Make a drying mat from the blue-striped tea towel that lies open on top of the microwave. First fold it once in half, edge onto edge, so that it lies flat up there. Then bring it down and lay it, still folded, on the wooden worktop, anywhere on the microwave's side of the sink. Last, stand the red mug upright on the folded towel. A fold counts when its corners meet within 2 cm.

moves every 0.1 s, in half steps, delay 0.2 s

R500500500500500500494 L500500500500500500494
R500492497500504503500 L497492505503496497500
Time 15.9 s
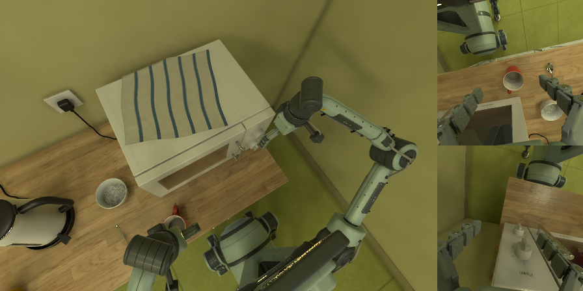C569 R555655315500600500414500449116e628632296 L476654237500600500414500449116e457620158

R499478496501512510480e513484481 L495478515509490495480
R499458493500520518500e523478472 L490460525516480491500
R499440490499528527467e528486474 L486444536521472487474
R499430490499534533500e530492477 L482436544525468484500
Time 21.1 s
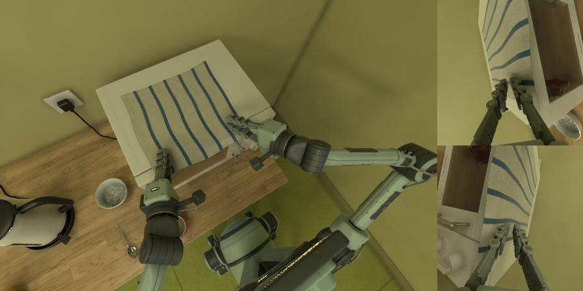C569 R516633317433548557475413543014e638628288 L468633290484548586525587457015e458620156

R505486496503500500500 L500486494503500500500
R512470490505500503508e505504503 L500470484504500502507
R532464475508500506500e519522510 L500464457510500505500
R551472461512500508521e539532506 L504470434512500508521
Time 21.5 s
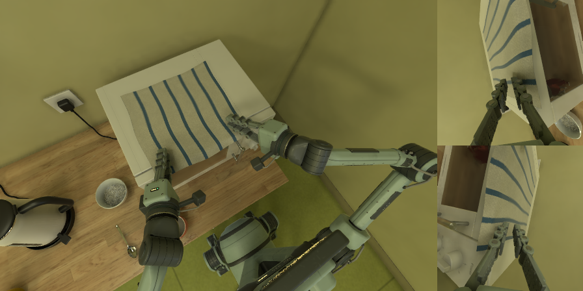C569 R516631317433547558475413542015e638628287 L468631289484547587525587458015e458620156

R568486450515500508500e554544504 L506486415515500508500
R572504449518500508522e562550499 L508504411516500510517
R557536465520500511500 L504536434519500513500
R533560480522500513500 L500560460522498513500
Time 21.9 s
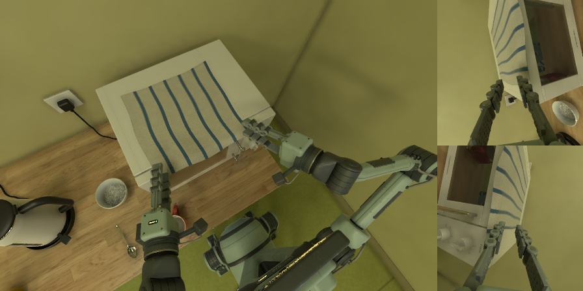C569 R529626308430536562481408533032e646635289 L469626274481536591519592467038e456627143

R513562491516500510500 L501560483516500510500
R505544496511500504500 L502544496511500507500
R502522499506500500500 L500524500
L501508502
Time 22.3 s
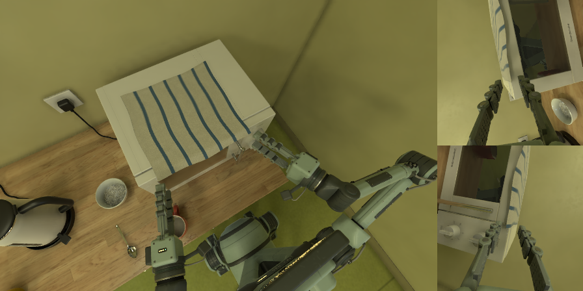C569 R535637303428521566489402519039e657647289 L470637266479521595511598481038e450643131

hold
hold
hold
R492500509 L495500510
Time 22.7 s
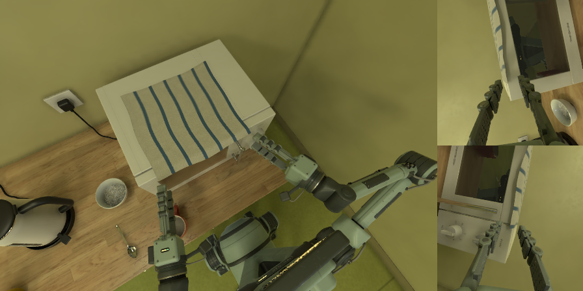C569 R535639303428520566489402518039e657648289 L470639266478520596511598482038e449644131

R484500519 L493498522
R480500523 L491498529
R481500524e490492503 L491498529
R481500521 L491498526
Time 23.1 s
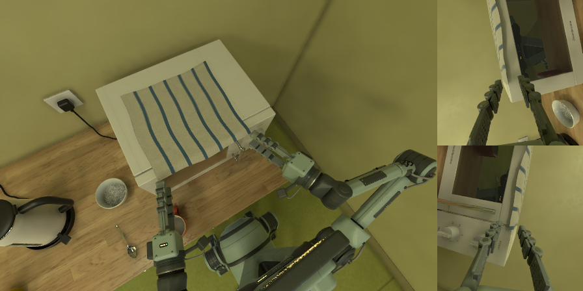C569 R533639306428520566489402518039e656648290 L469639269478520595511598482038e450642133

R484498519 L491496523
R492500512 L495498512
hold
L500500500
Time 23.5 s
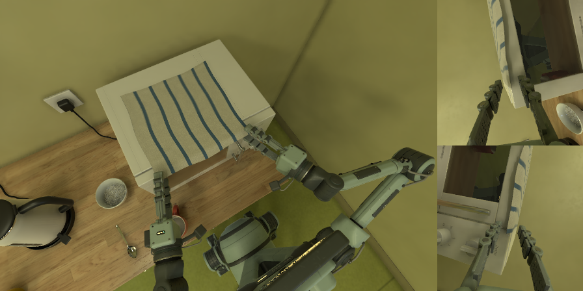C569 R529639311428520566489402518039e653646291 L467638275478521595511598481038e451637137

R499500498501500502461 L500500500500500500462
R500500500
L500500500
hold
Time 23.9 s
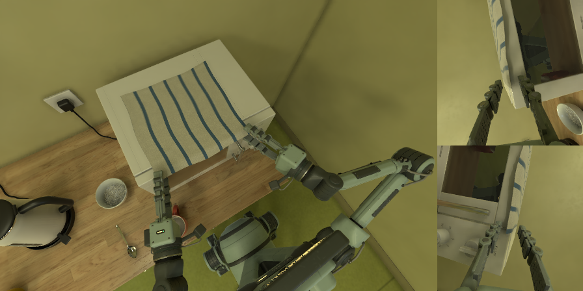C569 R529639311428520566490402518039e653646292 L467638275478520595511598482038e451637137

hold
hold
hold
hold
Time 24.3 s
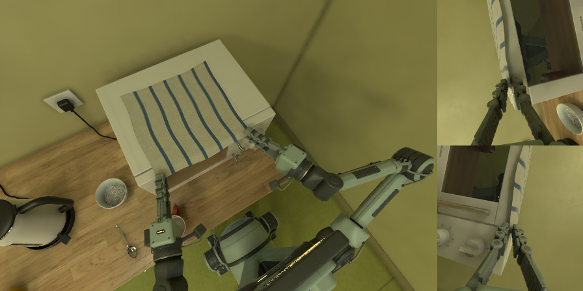C569 R529638311428519566490402517004e653646292 L467638275478520595511598482006e451636137

L498504501500500500500
hold
hold
R500482500 L502486499
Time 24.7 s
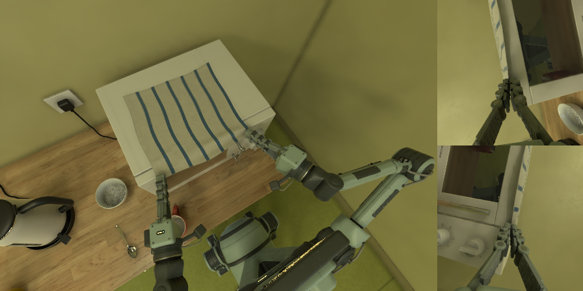C569 R529639310428519566490402517002e653646292 L467638275478519596510598483002e451637137

R502460496 L503464495
R505434490 L505436490
R507414486500500500500e491466484 L507416486
R508404485 L508406485
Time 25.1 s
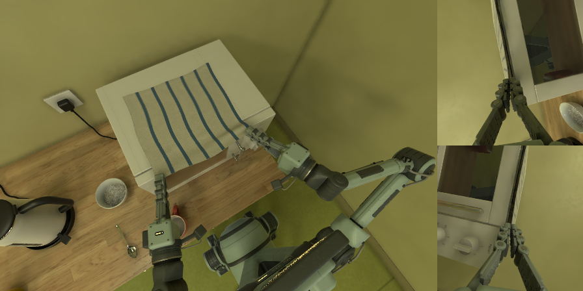C569 R529633310428520566489402518002e653645291 L467632274478520596511598482002e452636136

R510400484e478470495 L510402484
R510400484501500502500e472472498 L510400484
R510402484503500503500e474468491 L510400484504500502500
R510400481505500503500e468470496 L508400482505500503500
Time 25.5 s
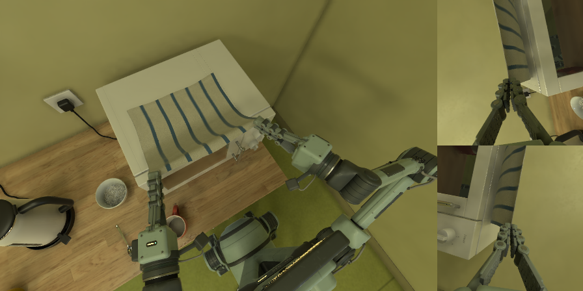C569 R532611307428520566489402518002e649638288 L469611270478520595511598482002e457630136

R510400481505500503500e466470495 L510400481505500503500
R510408484505502503500 L510406484504500502500
R511414485505502503500 L510414484505500503500
R508428488e474476491 L508430488
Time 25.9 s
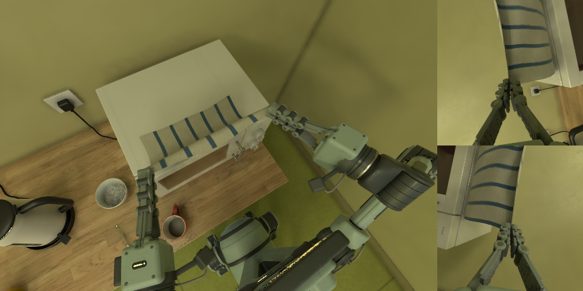C569 R534589303427518566490402516002e642631287 L472589267478518596509598484002e462625139

R503446492503500503500e473486502 L505446493504500502500
R502456499e477488501 L502456499
R500460500503500503500 L499458498503500500500
R500460497 L500460497
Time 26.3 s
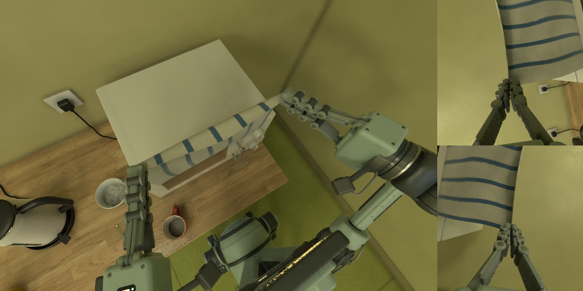C569 R535575300427515567492401514002e636625285 L473575264478515596508599486002e466620142

R502466499504500502500 L502466499504500502500
R500480500 L500482500
L498494501
hold
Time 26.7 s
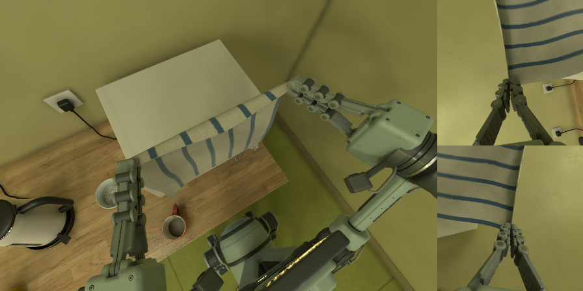C569 R535567300427514567493401512002e632622283 L473567264478513597507599488002e468617145

hold
hold
hold
hold
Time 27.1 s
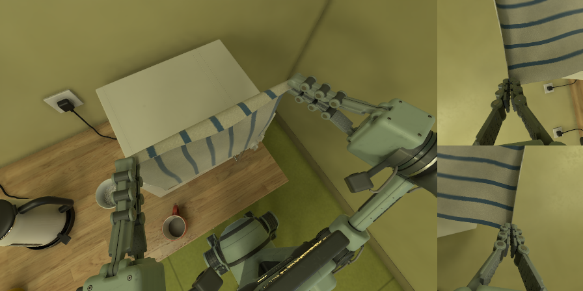C569 R535567300427513567493401512002e632621283 L473567264478513597507599488002e468617145

hold
hold
hold
hold
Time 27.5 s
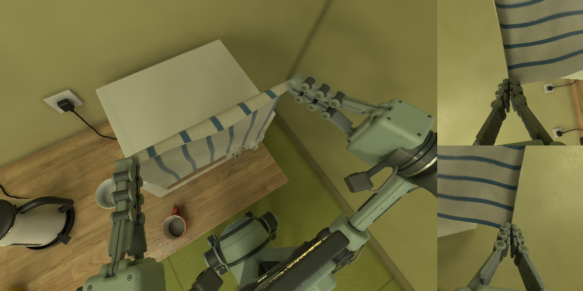C569 R535567300427513567493401512002e632621283 L473567264478513597507599488002e468617145

hold
hold
hold
hold
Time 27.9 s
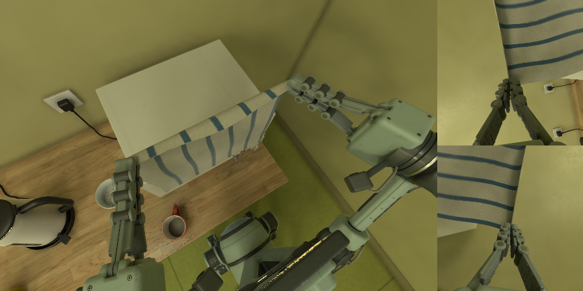C569 R535567300427513567493401512002e632621283 L473567264478513597507599488002e468617145

hold
hold
hold
hold
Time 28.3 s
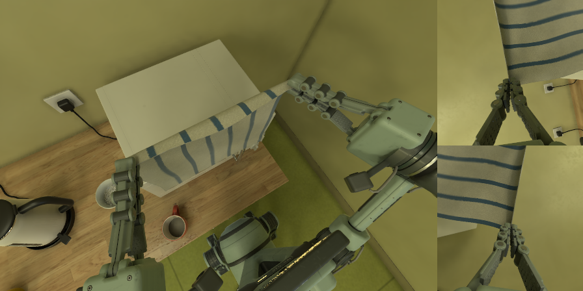C569 R535567300427513567493401512002e632621283 L473567264478513597507599488002e468617145

hold
hold
hold
hold
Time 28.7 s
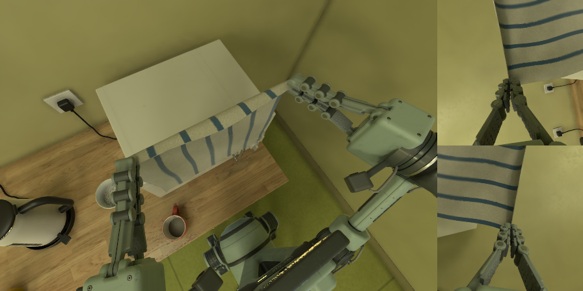C569 R535567300427513567493401512002e632621283 L473567264478513597507599488002e468617145

hold
hold
hold
R493500514 L493502514
R484502530 L484502530e491496523
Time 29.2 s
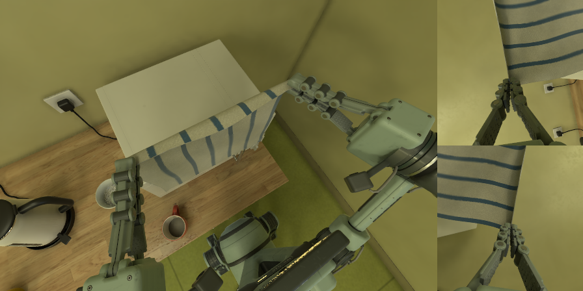C569 R535567300427513567493401512002e632621283 L473567264478513597507599488002e468617145

R472504550 L471504549
R463504561 L464504560500500500500
R461506565 L461504565
R462506567 L461506568
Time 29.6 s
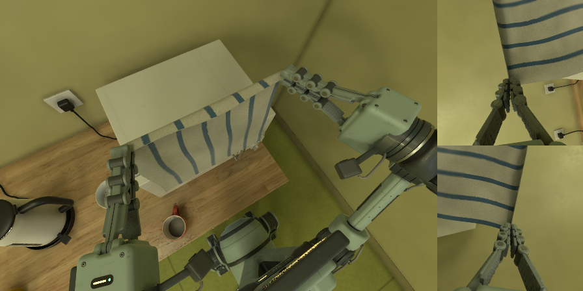C569 R532567306427513567493401512002e630622285 L470567270478513597507599488002e467616149

R462512567500500500500 L461512568e485496550
R461518568 L462518567500500500500e473504555
R464526565497500500500 L462526564499500498500e475508551
R466534561 L463536561e483506541
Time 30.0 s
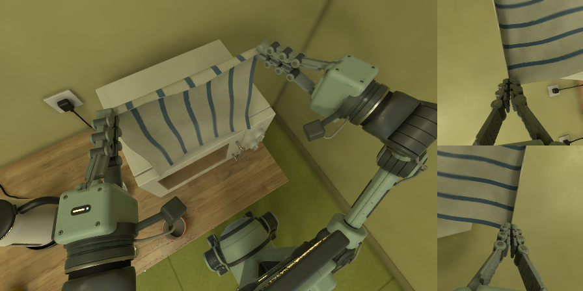C569 R523569321427514567492401512002e623624290 L461569285478514597507599487002e465614160

R467542557496500498500 L467542557496500498500e485506534
R469550553495502497500 L469548553495500497500e486506533
R472554550495502497500 L471554549495500497500e486508530
R472556548493500495500 L472558548493500495500e485510531
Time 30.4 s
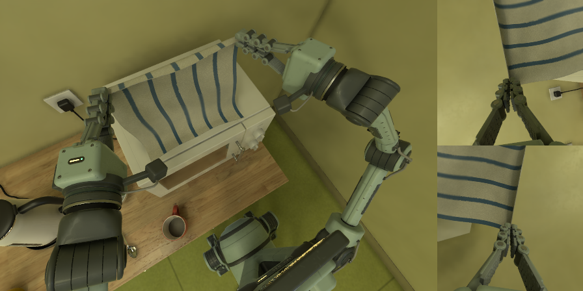C569 R515576335427516566492401515002e619627294 L453576299478516596509599485002e460615170

R475556545490500495500 L475556545490500495500e479516537
R475556542490500495500 L477554541492498497500e476518536
R480544533495500497500 L480544533495498497500e484514527
R487530522496500498500 L487532522495500497500e493508516
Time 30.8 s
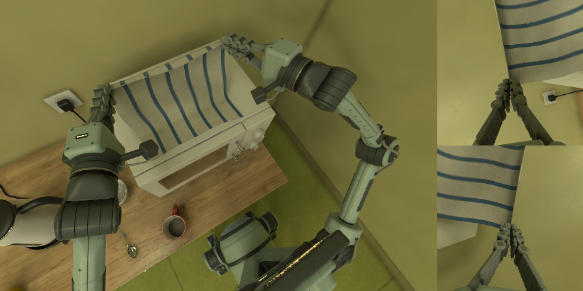C569 R509589346428523566488403521002e616632299 L447588310479523595512597479002e457618178

R495516510 L495516510
hold
hold
hold
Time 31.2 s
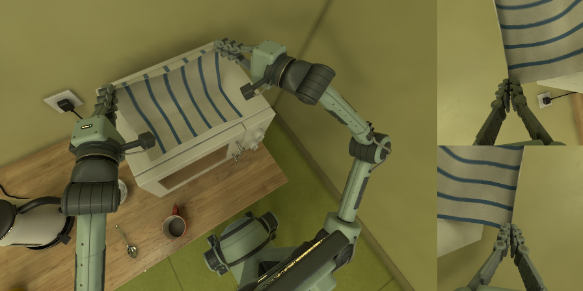C569 R506596351429526565487404524002e614634301 L444596315479527594514596476002e454620182

hold
hold
L500500500
hold
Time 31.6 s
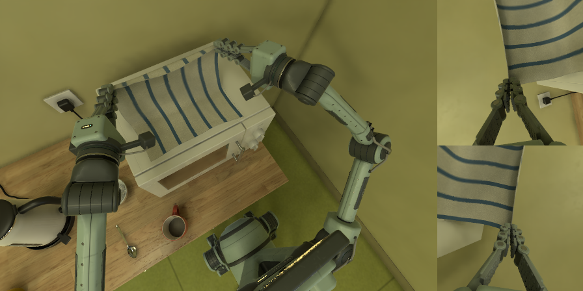C569 R506596351429526565487404524002e614634301 L444596315479527594514596476002e454620182

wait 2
R502502499 L502502499
R508516491499500498500 L507516489499500498500
R516532479495500497500 L513532475497500497500
R521546466493500495500 L521544466495500497500
R524554461493500495500e543512498 L524554461492500497500
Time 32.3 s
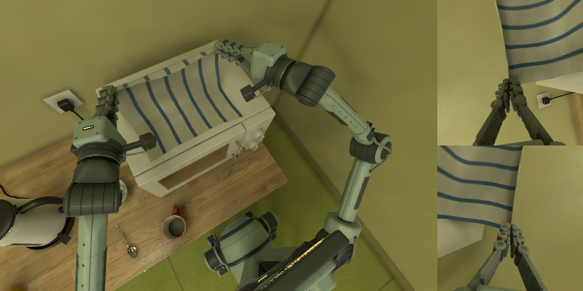C569 R506597350429526565486404524002e615635301 L444597314479527594514596475002e454620181

R526558459492500494500 L526558459490500495500
R527556458490498495500 L526558459490500495500
R526558459490500495500 L527558458490502495500
R526560459490500495500 L527558458490502495500
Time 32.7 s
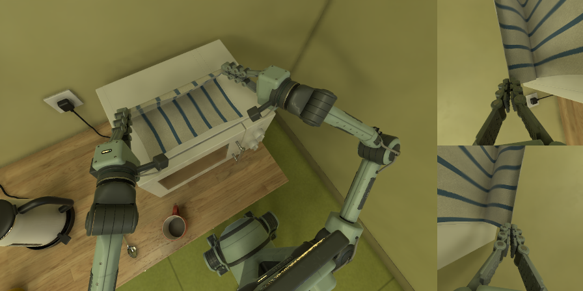C569 R512608342430531564484406528002e624638301 L449609306480531593517594472002e452622171

R525560458491500492500 L525558458490500495500
R526556459492500494500 L526556459490500495500e488518468
R523548465493500495500 L523548465492500497500
R516538473493498495500 L516540473495500497500
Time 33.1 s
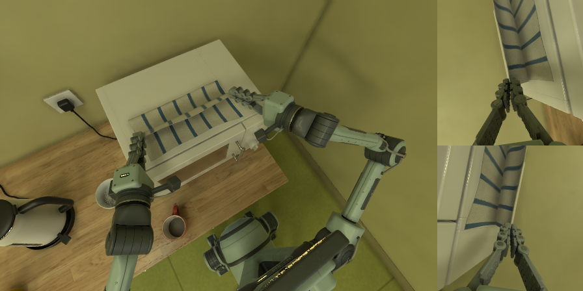C569 R517622332431538562481408534002e632642301 L455621296481537591520592466002e451625161

R508522485 L510522487
L502508496496500498500
hold
hold
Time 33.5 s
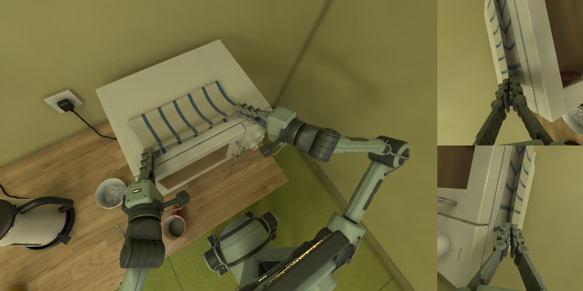C569 R521630326431541560478410537002e637645301 L459630290482541590522590463002e449628156

R500500500
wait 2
R503504497 L503504497
R506508492 L505506493
R507508489 L503508492
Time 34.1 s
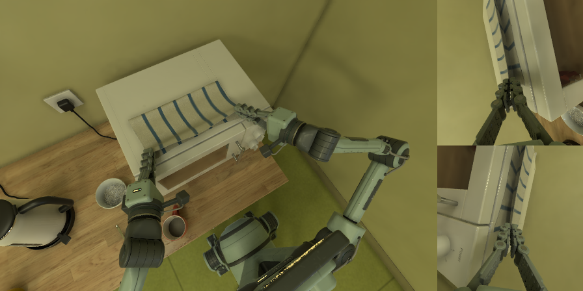C569 R521630326431542560478410538002e637645301 L459630290482542589522590462002e449628157

R507508489500500500514 L503508492500500500515
R503506495500500500509 L502506496500500500509
R502502499 L502502499
hold
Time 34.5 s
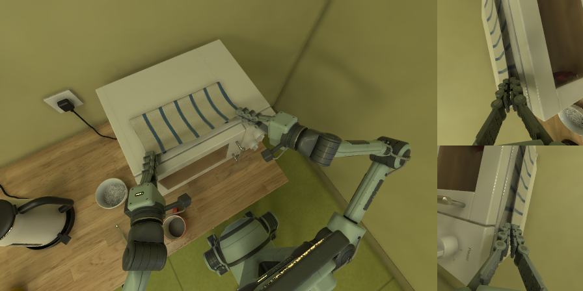C569 R523632324431541560478410537002e639646301 L460632289482542589522590462002e449628155

hold
hold
hold
hold
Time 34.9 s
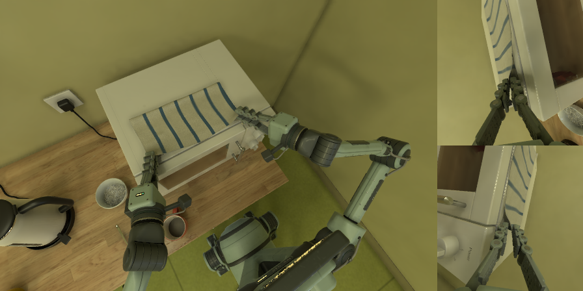C569 R523632324431542560478410537011e639646301 L460632289482542589522590462008e449628155

R500498497 L502500499
R510498487 L507498486
R516494476500500500503 L515492474500500500503
R509478474e502482487 L520478477
R494464484497502500504 L519464494500500500504
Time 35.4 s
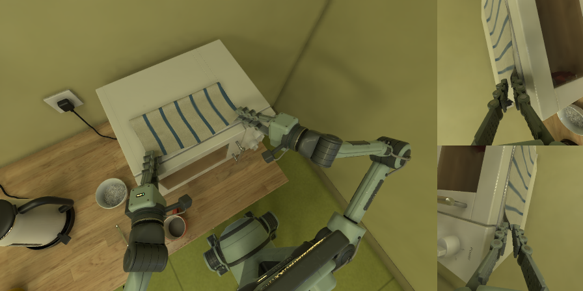C569 R523632323431542560478410537011e639646301 L461632288482542589522590462011e449629154

R467462510495500497500 L508464530496500498500
R443470535493500495500 L497470564492500494500
R444486543492500497500 L493486569492500494500
R461496534495500497500 L493496551495500497500
